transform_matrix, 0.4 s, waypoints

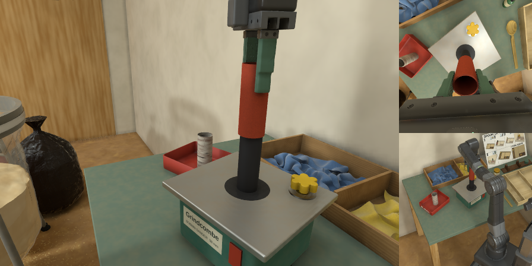R 459 -245 312, 0 0 -100, -70 -72 1, 42. Camera 84 -404 377, 77 54 -35, 58 -82 1
matrix: 0.718 -0.696 -0.003 0.459 -0.696 -0.718 -0.005 -0.245 0.001 0.006 -1.000 0.312; gripper: 0.042

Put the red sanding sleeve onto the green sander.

matrix: 0.718 -0.696 0.001 0.459 -0.696 -0.718 0.004 -0.244 -0.002 -0.003 -1.000 0.264; gripper: 0.032
